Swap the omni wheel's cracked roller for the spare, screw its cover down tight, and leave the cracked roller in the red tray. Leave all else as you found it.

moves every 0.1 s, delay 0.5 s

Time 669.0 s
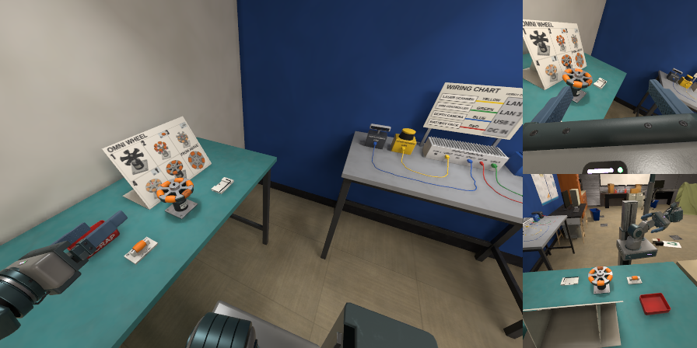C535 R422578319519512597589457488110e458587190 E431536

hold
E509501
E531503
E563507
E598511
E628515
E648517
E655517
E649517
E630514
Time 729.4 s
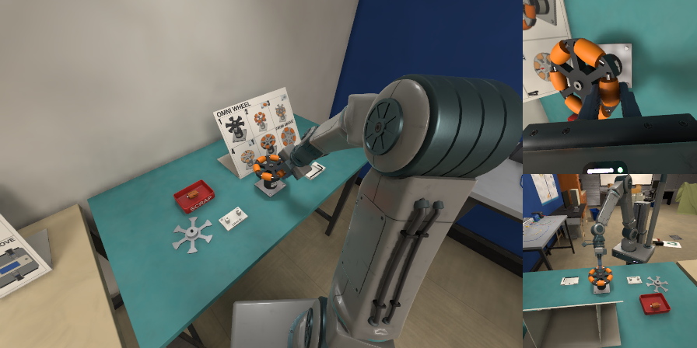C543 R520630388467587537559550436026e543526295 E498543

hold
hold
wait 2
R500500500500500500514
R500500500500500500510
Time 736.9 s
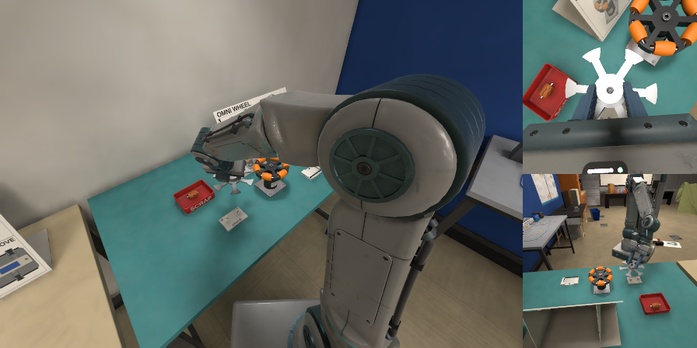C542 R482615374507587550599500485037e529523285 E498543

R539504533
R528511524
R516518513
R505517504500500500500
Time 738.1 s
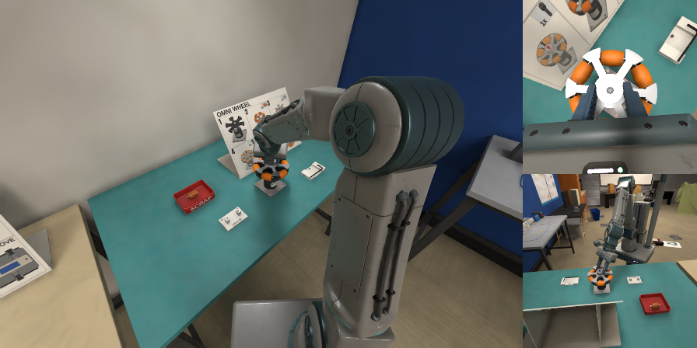C543 R511623399508586550599500484037e535527299 E498543

R499504499
R500505500
R500505500
R500503500
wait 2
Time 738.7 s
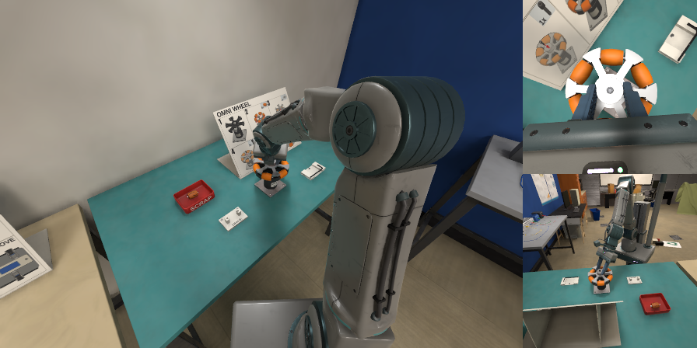C542 R511623399508586550599500484037e535527299 E498543

R500501500500500500514
hold
hold
hold
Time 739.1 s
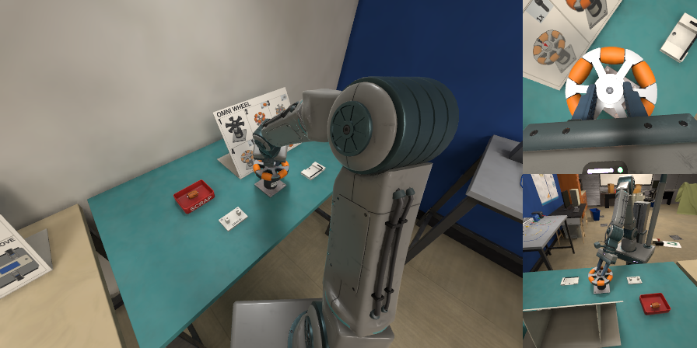C542 R511625399508586550599500484037e535527300 E498543

hold
hold
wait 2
R501499500493500500500
R501498500485499501500
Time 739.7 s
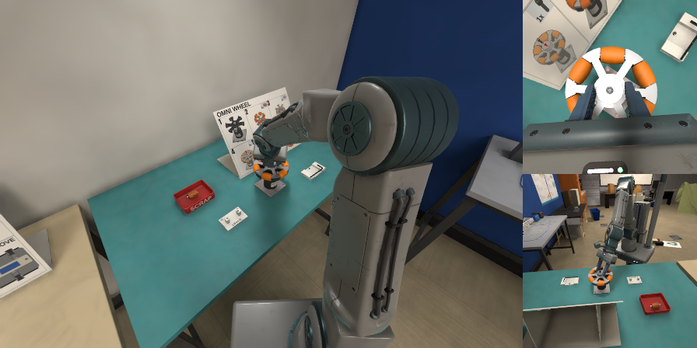C542 R511625399508586550599500484051e535528300 E498543

R500497500481499502500
R500497499481498503500
R499496499481498503500
R500497499481498503500
R499496499481498503500
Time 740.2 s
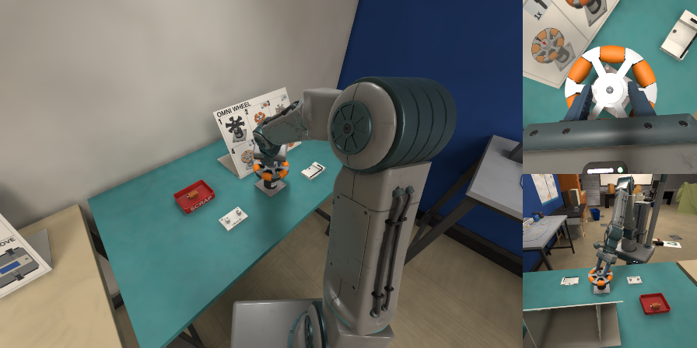C542 R511625399508591542599499484051e537529303 E498543

R500496499482499503500
R500497499488499502500
hold
hold
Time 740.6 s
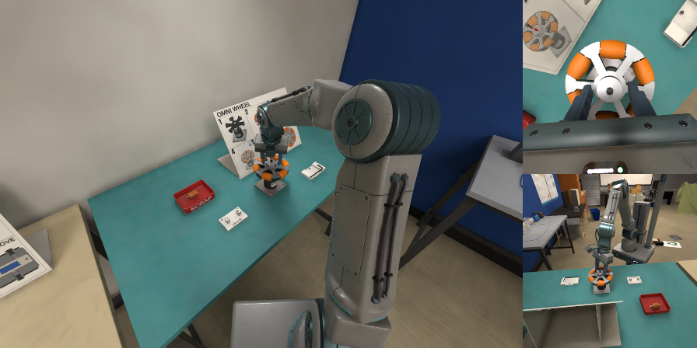C543 R510623398503599517599499487051e541533312 E498543

hold
hold
hold
R500500500500500500460
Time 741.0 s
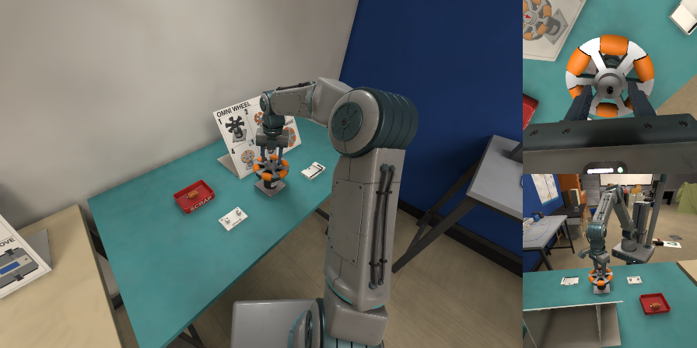C543 R510622398500600500599500489051e543538319 E498543

R500500500500500500460
R500500500500500500467
hold
R499500500500504500500
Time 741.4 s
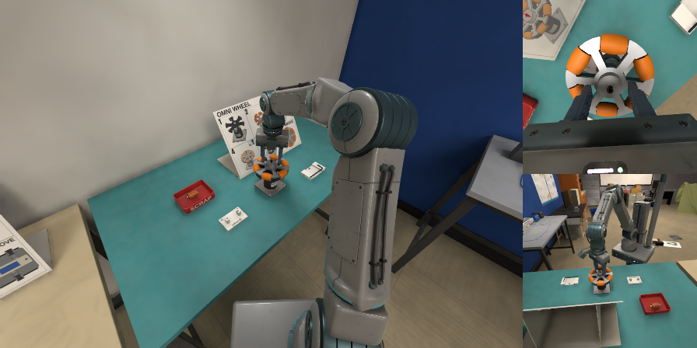C542 R510622398500600500599500489051e543538320 E498543

R499500500500524500500
R499500500500546501500
R499500500501558501500
R500500500501561501500
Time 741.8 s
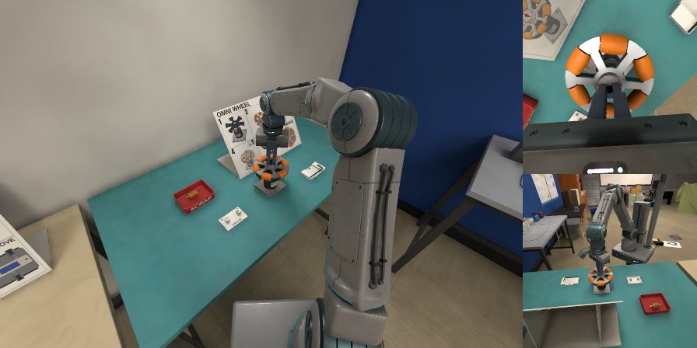C542 R510622398500600500599500489009e542538320 E498543

R500500500500561500500
R500500500500561501500
R500500500500561501500
R500500500500561501500
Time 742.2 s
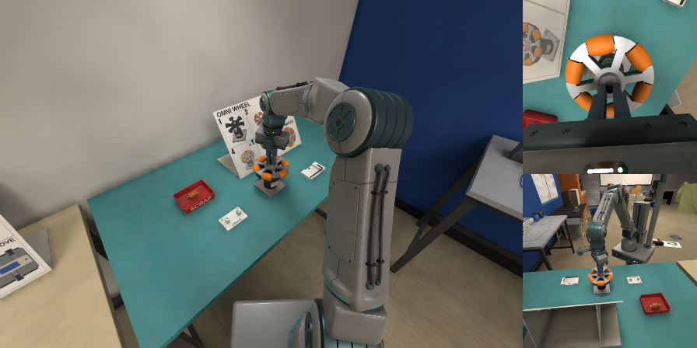C542 R510622398500600500581500441009e539537319 E498543

R499500500500561501500
R499500500500561501500
R499500500500561501500
R499500500500561501500
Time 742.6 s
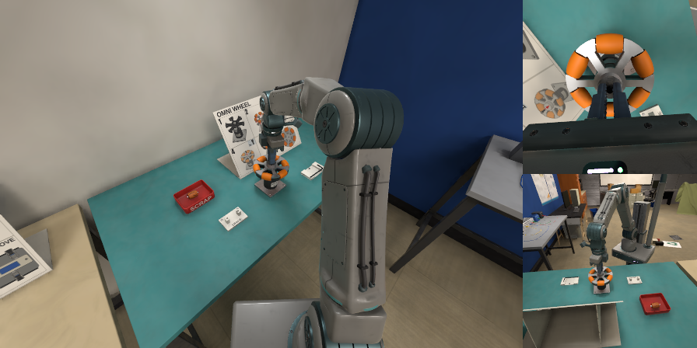C542 R510622398500600500509500400009e534536317 E498543

R499500500500561501500
R499500500500561501500
R499500499500561501500
R499500499500562501500
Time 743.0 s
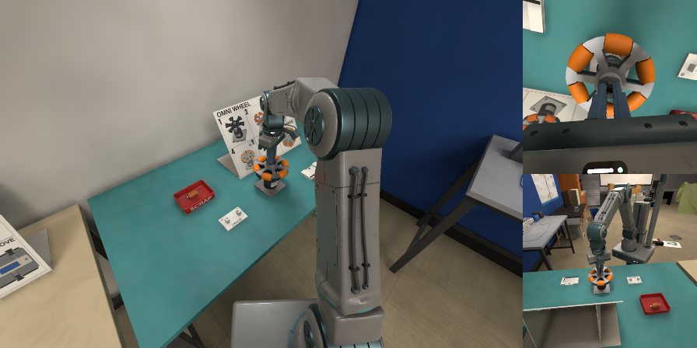C542 R510622398500600500431500428009e530536316 E498543

R499500499500562501500
R499500499500561502500
R499500499500561502500
R499500499500561501500
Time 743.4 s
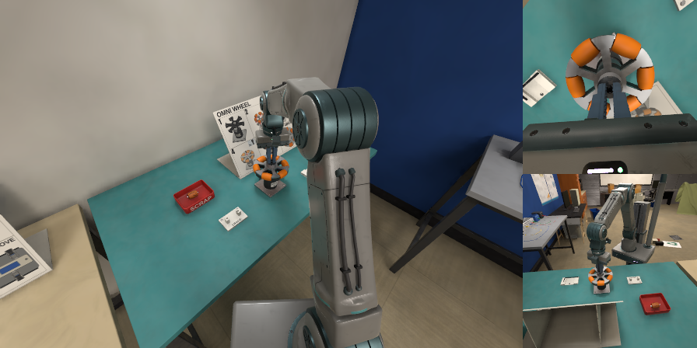C543 R511622398501600500400501504009e525536315 E498543

R499500500500561501500
R498500500500561501500
R498500500500561501500
R498500500500561501500
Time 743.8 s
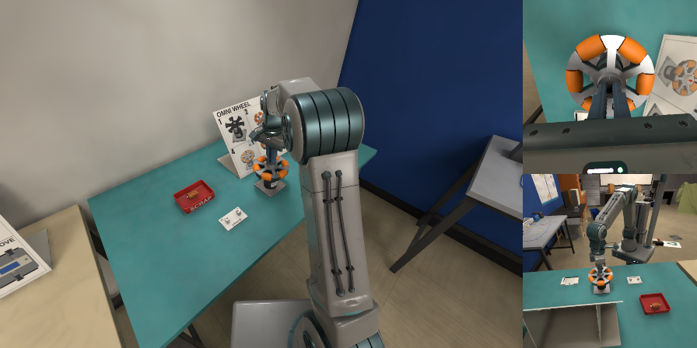C543 R511622398500600500438500578009e521536314 E498543

R498500500500561501500
R498500500500557501500
R498500500500537501500
R498500500500516500500
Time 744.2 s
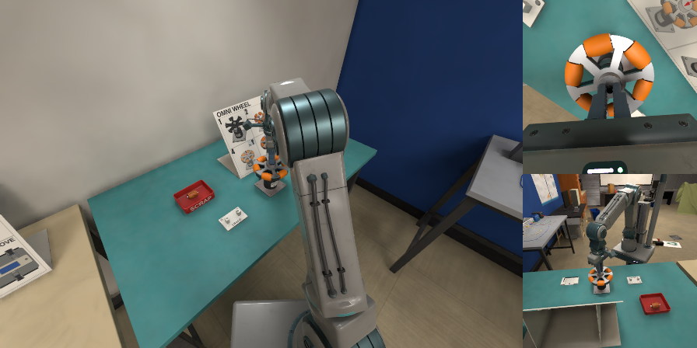C542 R511622398500600500518500598009e516537314 E498543

hold
hold
R498500500500499501500
hold
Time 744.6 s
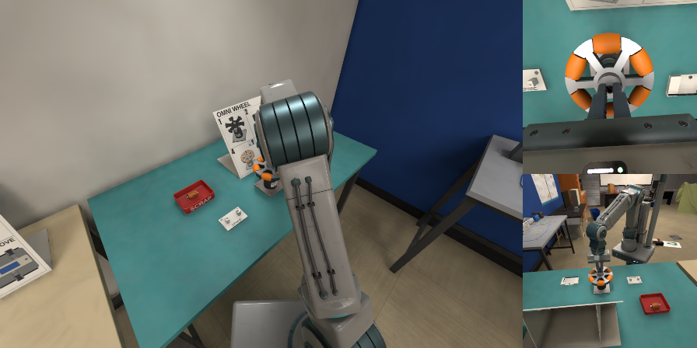C542 R511622398500600500579500561009e511538313 E498543

hold
R500500500500500500500
hold
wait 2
R499500500500474500514
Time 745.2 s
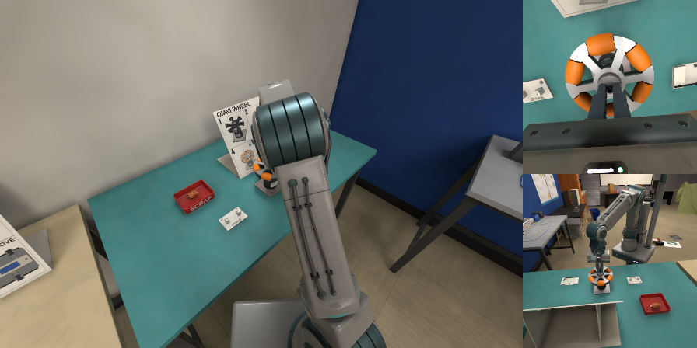C542 R511622398501600500581500558009e511538313 E498543

R498500500500449500510
R499500500500435500500
R500500500500435500500
R501500500500435500500
R501500500500436500500
R501500500500436499500
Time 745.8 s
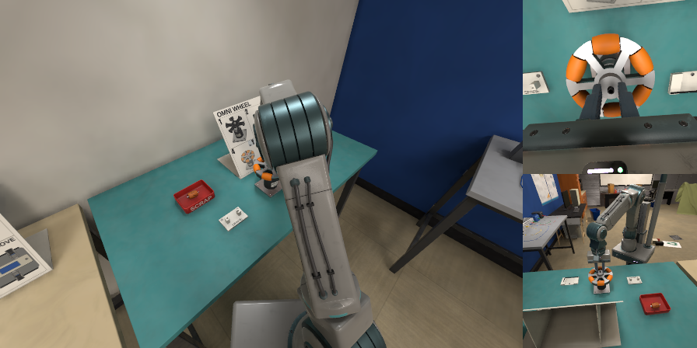C542 R510622398500600500558500582018e513538314 E498543

R500500500500435499500
R500500500500435499500
R500500500500436500500
R500500500500436500500
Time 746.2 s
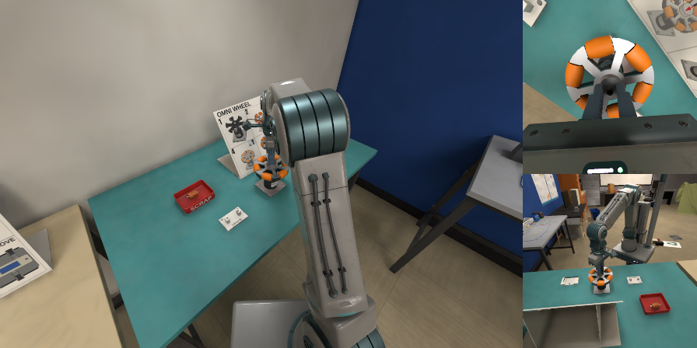C542 R510623398500600500472500596019e519536314 E498543

R500499500500435499500
R501499500500435499500
R501500500500436499500
R501500500500436499500
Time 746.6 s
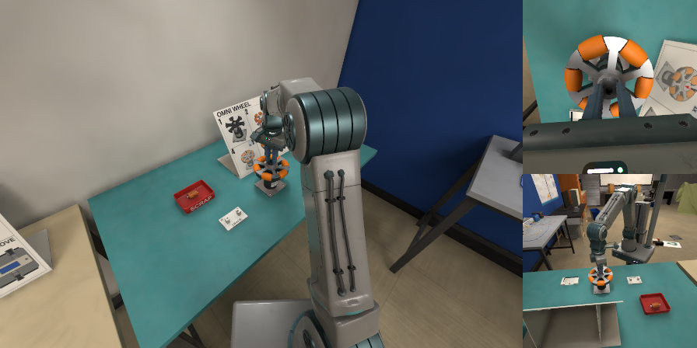C542 R510623398500600500407500538019e524536315 E498543

R500500500500435499500
R500500500500435500500
R500500500500436500500
R500500500500436499500
